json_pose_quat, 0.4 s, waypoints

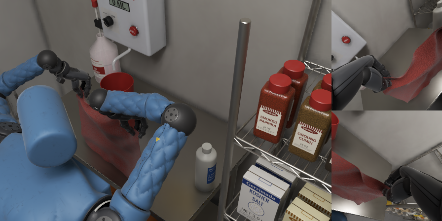R 370 11 1212, -9 -12 -99, 97 -23 -6, 0, tips 18 45 121, 25 58 124, 6 60 125, -13 55 122. L 398 326 1214, -7 2 -100, -97 23 7, 0, tips 17 -40 123, 24 -54 125, 6 -53 125, -13 -48 121. Camera -200 -662 2116, 55 49 -68, 64 -77 -4
{"right": {"position": [0.370, 0.011, 1.212], "rotation": [0.020, 0.780, 0.620, -0.075], "gripper": 0.000, "thumb": [0.018, 0.045, 0.121], "index": [0.025, 0.058, 0.124], "middle": [0.006, 0.060, 0.125], "ring": [-0.013, 0.055, 0.122]}, "left": {"position": [0.398, 0.326, 1.214], "rotation": [0.021, 0.622, -0.782, -0.030], "gripper": 0.000, "thumb": [0.017, -0.040, 0.123], "index": [0.024, -0.054, 0.125], "middle": [0.006, -0.053, 0.125], "ring": [-0.013, -0.048, 0.121]}}

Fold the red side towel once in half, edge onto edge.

{"right": {"position": [0.398, 0.009, 1.185], "rotation": [0.017, 0.781, 0.620, -0.076], "thumb": [0.020, 0.066, 0.110], "index": [0.024, 0.042, 0.117], "middle": [0.006, 0.050, 0.120], "ring": [-0.013, 0.054, 0.121]}, "left": {"position": [0.427, 0.323, 1.186], "rotation": [0.021, 0.622, -0.782, -0.029], "thumb": [0.021, -0.070, 0.108], "index": [0.022, -0.036, 0.117], "middle": [0.006, -0.044, 0.119], "ring": [-0.012, -0.048, 0.121]}}
